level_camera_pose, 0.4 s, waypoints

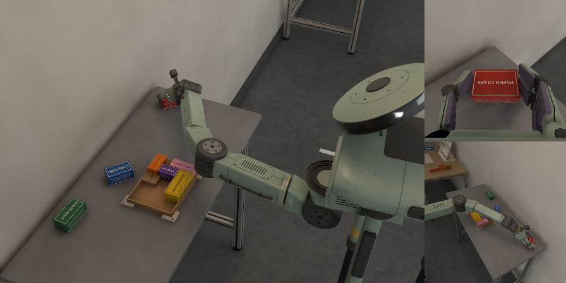R -170 1354 1733, -36 60 71, 89 1 45, 78. Camera 1404, 0 68 73, 100 0 0
R457838683464560571589501545078

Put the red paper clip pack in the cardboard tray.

R457837683464560571589501545067
